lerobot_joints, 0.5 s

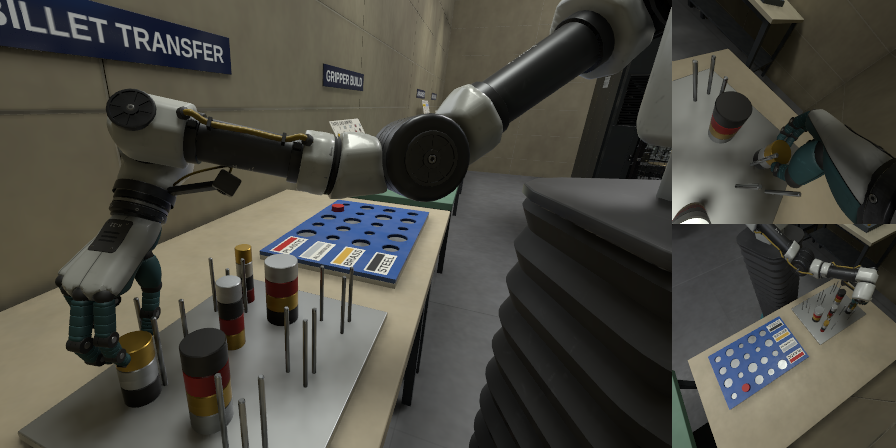R joints 48 -10 53 28 -88 -68, 594 -30 79, 0 1 -100, 22 98 0, 31, tips 15 24 124, 24 70 125, 6 70 125, -10 41 58, -22 41 52. Torso joints 457. Base. Camera 368 284 339, 0 -94 -34, -100 -1 3
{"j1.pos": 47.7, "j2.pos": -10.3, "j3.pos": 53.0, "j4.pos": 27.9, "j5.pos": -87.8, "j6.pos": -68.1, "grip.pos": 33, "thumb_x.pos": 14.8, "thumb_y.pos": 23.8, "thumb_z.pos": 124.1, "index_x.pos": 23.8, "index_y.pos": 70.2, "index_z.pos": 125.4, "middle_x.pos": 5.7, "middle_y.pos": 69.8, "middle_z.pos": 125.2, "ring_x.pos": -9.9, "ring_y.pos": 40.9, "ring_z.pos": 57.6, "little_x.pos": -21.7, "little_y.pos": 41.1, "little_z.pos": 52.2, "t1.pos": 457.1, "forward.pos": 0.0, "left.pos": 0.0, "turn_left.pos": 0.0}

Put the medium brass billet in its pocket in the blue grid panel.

{"j1.pos": 47.4, "j2.pos": -9.7, "j3.pos": 66.3, "j4.pos": 27.4, "j5.pos": -97.7, "j6.pos": -60.2, "grip.pos": 17, "thumb_x.pos": 17.8, "thumb_y.pos": 53.3, "thumb_z.pos": 113.6, "index_x.pos": 21.7, "index_y.pos": 53.6, "index_z.pos": 120.9, "middle_x.pos": 5.7, "middle_y.pos": 54.3, "middle_z.pos": 119.8, "ring_x.pos": -9.9, "ring_y.pos": 42.9, "ring_z.pos": 55.6, "little_x.pos": -21.6, "little_y.pos": 41.7, "little_z.pos": 51.2, "t1.pos": 457.1, "forward.pos": 0.0, "left.pos": 0.0, "turn_left.pos": 0.0}
